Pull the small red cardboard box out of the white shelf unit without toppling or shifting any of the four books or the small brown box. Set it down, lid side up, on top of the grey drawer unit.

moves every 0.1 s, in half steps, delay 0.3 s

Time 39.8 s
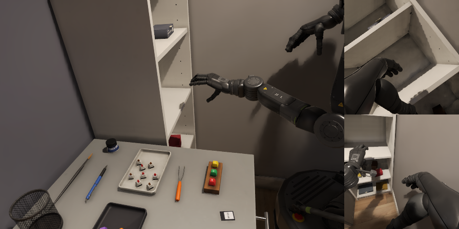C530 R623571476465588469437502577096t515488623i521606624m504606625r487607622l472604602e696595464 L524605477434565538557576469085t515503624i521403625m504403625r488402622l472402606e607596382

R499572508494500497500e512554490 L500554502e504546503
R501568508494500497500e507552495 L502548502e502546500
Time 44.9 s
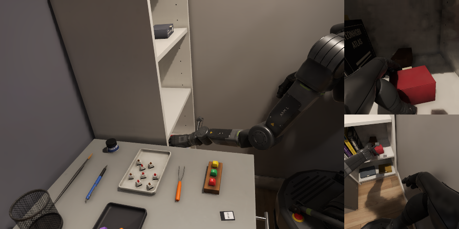C530 R622622478473585454438521576096t515488623i521606624m504606625r487607622l472604602e695637459 L487692496470583547595530506085t515503624i521403625m504403625r488402622l472402606e576629423

Lt500497500i500504500m500503500r500503500l500499500
Lt500494500i500506500m500505500r500505500l500501501
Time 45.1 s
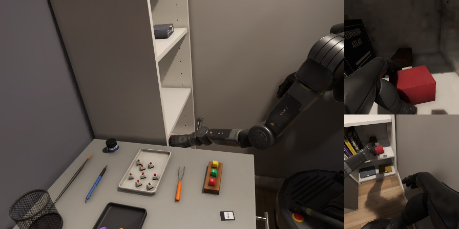C530 R622622478473585454438521576096t515488623i521606624m504606625r487607622l472604602e695637459 L487692496470583547595530506085t515503624i521403625m504403625r488402622l472402606e576629423

Li500506500m500505500r500505500l501502501
Lt500495500i500506500m500505500r500505500l501504502
Lt500495500i500506500m500505500r500505500
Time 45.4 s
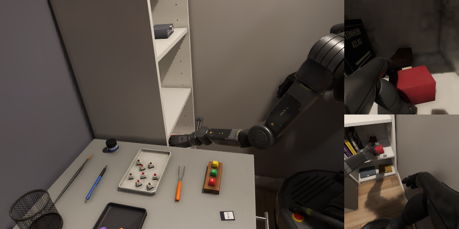C530 R622622478473585454438521576096t515488623i521606624m504606625r487607622l472604602e695637459 L487691496470583547595530506083t515502624i521405625m504404625r488403622l472401605e576629423

Lt500495500i500506500m500505500r500505500l500504502
Lt500495500i500506500m500505500r500505500l500504502
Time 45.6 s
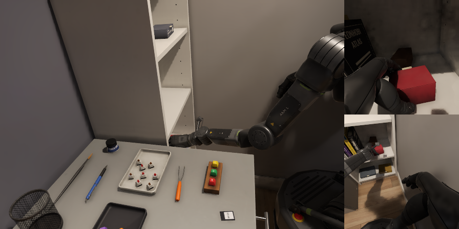C530 R622622478473585454438521576096t515488623i521606624m504606625r487607622l472604602e695637459 L487691496470583547595530506074t515498624i521409625m504408625r488407622l472403606e576629423

Lt500499500i500501500m500505500r500505500l500504501
Lm500505500r500505500l500504501
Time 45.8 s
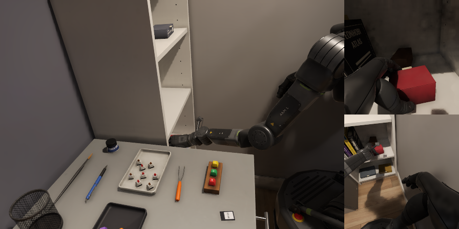C530 R622622478473585454438521576096t515488623i521606624m504606625r487607622l472604602e695637459 L487691496470583547595530506068t515495624i521413625m504411625r488410622l473405607e576629423

Lm500505500r500505500l500504500
Lm500501500r500501500
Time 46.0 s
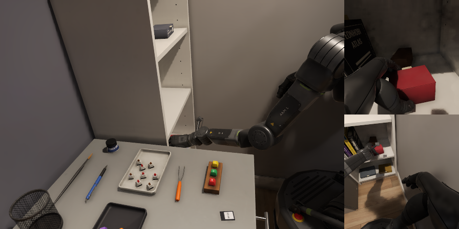C530 R622622478473585454438521576096t515488623i521606624m504606625r487607622l472604602e695637459 L487691496470583547595530506063t515493624i521416625m504414625r488413622l472407608e576629423

Lt500492500i500504500l499505499
Lt500484500i500507500m500502500r500501500
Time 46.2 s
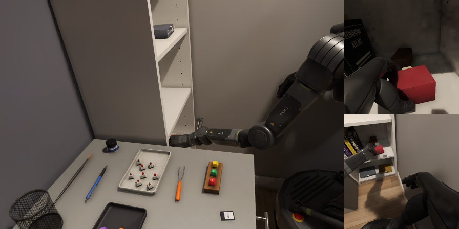C530 R622622478473585454438521576096t515488623i521606624m504606625r487607622l472604602e695637459 L487691496470583547595530506063t515494624i521416625m504417625r488416622l473413610e576629423

Lt500480499i500509500m500504499
Lt500482499m500505499r500503500
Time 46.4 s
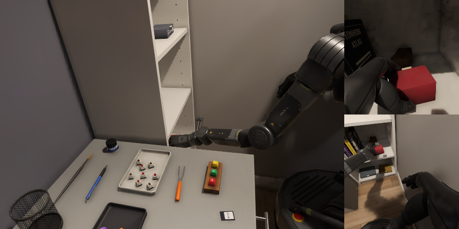C530 R622622478473585454438521576096t515488623i521606624m504606625r487607622l472604602e695637459 L487691496470583547595530506063t516495624i521416625m504418625r488418622l474417611e576629423

L504494499500498500500t500482498i500510499m500507499l500501500
L511478495500492502500m500506499
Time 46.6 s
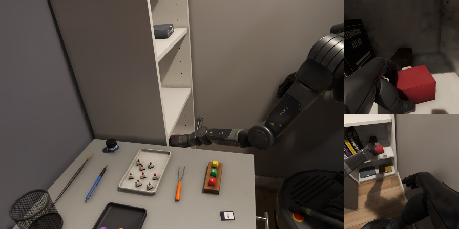C530 R622622478473585454438521576096t515488623i521606624m504606625r487607622l472604602e695637459 L487691496470583547595530506060t516492624i521417625m504417625r487417622l473420610e576629423

L523460491501486504500
L538458475503478505500e543520468
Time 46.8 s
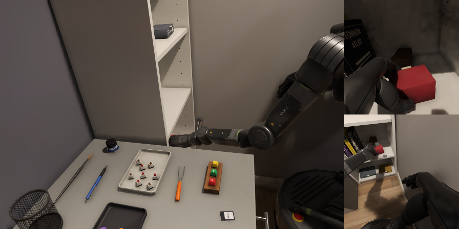C530 R622622478473585454438521576096t515488623i521606624m504606625r487607622l472604602e695637459 L487691496470583547595530506059t516491625i521417625m504418625r487417622l472420609e576629423

L550466459503472505500e545520456
L563472442501478504500e543518429
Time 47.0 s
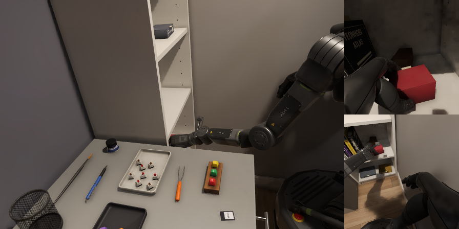C530 R622622478473585454438521576096t515488623i521606624m504606625r487607622l472604602e695637459 L488690496469583546595531508058t516492625i521418625m504418625r487417622l472421609e577630422

L575474430501488504500e542514407
L576464424500496502500e543508397
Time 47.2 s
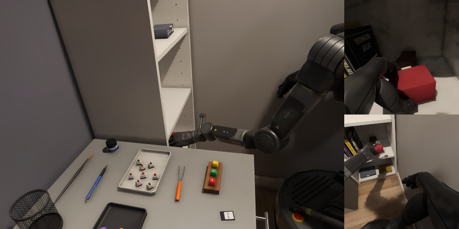C530 R622622478473585454438521576096t515488623i521606624m504606625r487607622l472604602e695637459 L491685494464582545593532516058t516492624i521418625m504419625r487417622l472421610e582632419

L571450425498500502500e545500397
L565438429498504502500
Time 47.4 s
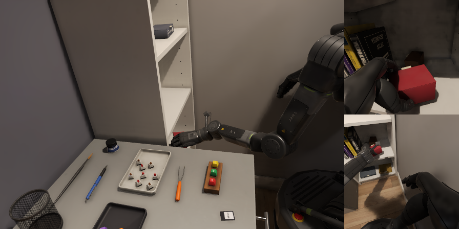C530 R622622478473585454438521576096t515488623i521606624m504606625r487607622l472604602e695637459 L498683488459581542591533524058t516492624i521418625m504419625r487417622l472421610e587634412

L558428432498504500500
L546416436498496500500
